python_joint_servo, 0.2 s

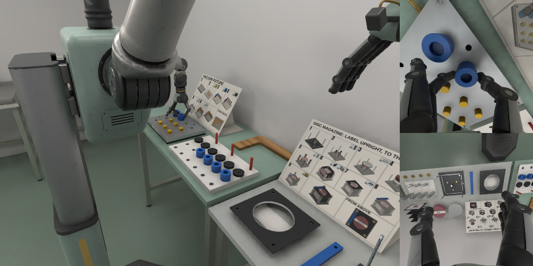R joints -3 145 -3 88 -84 55 2, 401 -539 499, 0 0 -100, 0 100 0, 126, tips 0 -75 145, 23 74 147, 0 74 147, -23 74 147. L joints 88 57 -118 62 -63 12 -127, 539 553 43, -1 1 -100, 71 -70 -1, 36, tips 0 28 145, 23 -86 142, 0 -26 146, -23 -87 141. Torso joints 848. Base. Camera -68 -729 622, 45 77 -45, 87 -50 1
right.servo_j([-0.056, 2.522, -0.055, 1.542, -1.458, 0.954, 0.031])
right.gripper.move(0.126)
right.move_thumb(0.000, -0.075, 0.145)
right.move_index(0.023, 0.074, 0.147)
right.move_middle(0.000, 0.074, 0.147)
right.move_ring(-0.023, 0.074, 0.147)
left.servo_j([1.537, 1.000, -2.054, 1.080, -1.108, 0.212, -2.218])
left.gripper.move(0.036)
left.move_thumb(0.000, 0.028, 0.145)
left.move_index(0.023, -0.086, 0.142)
left.move_middle(0.000, -0.026, 0.146)
left.move_ring(-0.023, -0.087, 0.141)
torso.move(0.848)
base.move(0.000, 0.000, 0.000)

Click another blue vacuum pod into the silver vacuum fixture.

right.servo_j([-0.059, 2.525, -0.054, 1.540, -1.459, 0.956, 0.030])
left.servo_j([1.534, 0.999, -2.056, 1.079, -1.107, 0.214, -2.219])
left.gripper.move(0.022)
left.move_thumb(0.000, 0.024, 0.144)
left.move_index(0.023, -0.087, 0.141)
left.move_middle(0.000, -0.020, 0.145)
left.move_ring(-0.023, -0.087, 0.142)
